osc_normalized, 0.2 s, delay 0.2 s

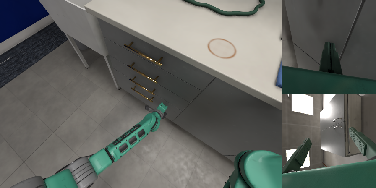R 418 -364 891, 34 -60 73, 73 -33 -60, 104. L 603 8 217, 78 -14 -61, 58 -18 79, 0. Base. Head 26 64. Camera 257 26 1018, 39 19 -90, 43 -90 0

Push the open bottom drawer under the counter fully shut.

[0.000, 0.000, 0.000, 0.000, 0.000, 0.000, -1.00, -0.198, 0.033, 0.120, -0.001, 0.005, 0.000, 0.23, 0.000, 0.000, 0.000, 0.000, 0.000]
